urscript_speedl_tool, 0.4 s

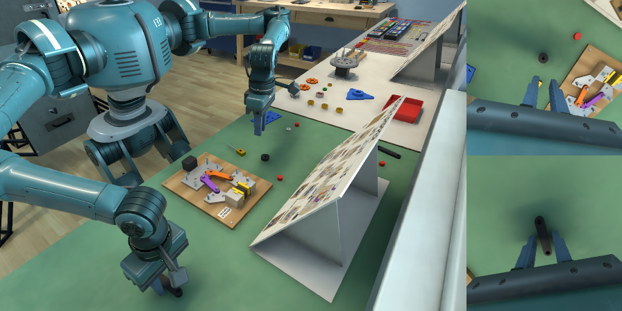R -146 517 266, 0 100 0, -58 0 -81, 30. L 68 416 666, 0 100 0, -42 0 -91, 20. Base. Camera 1352, -1 61 79, 100 2 0

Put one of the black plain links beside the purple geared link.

speedl(in_tool([0.000, 0.000, 0.006, 0.00, 0.00, 0.00]), a=5) # right
rq_move(255) # right
speedl(in_tool([0.000, 0.000, 0.000, 0.00, 0.00, 0.00]), a=5) # left
rq_move(209) # left
set_base([0.000, 0.000, 0.000])
